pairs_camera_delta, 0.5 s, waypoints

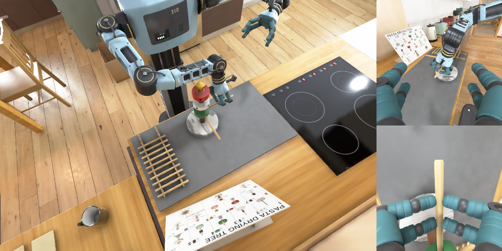R 170 -111 968, 23 69 69, 39 59 -71, 5, tips 19 -10 108, 19 11 108, -19 11 108, -19 -10 108. L 304 -398 857, -57 82 -8, -77 -50 39, 100, tips 19 58 131, 19 -58 131, -19 -58 131, -19 58 131. Base. Camera 939, -9 -47 -88

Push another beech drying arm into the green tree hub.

R: position x=-7 y=+3 z=-1 rotation rx=+0.0 ry=-0.1 rz=+0.1 grip=-2 index index_x=+0 index_y=+0 index_z=-1 middle middle_x=+0 middle_y=+0 middle_z=+0 ring ring_x=+0 ring_y=+0 ring_z=+0 | L: position x=+0 y=+0 z=+0 grip=+1 thumb thumb_x=+0 thumb_y=+0 thumb_z=+0 index index_x=+0 index_y=+0 index_z=+0 middle middle_x=+0 middle_y=+0 middle_z=+0 ring ring_x=+0 ring_y=+0 ring_z=+0 | base forward=+0 left=+0 turn_left=+0.0
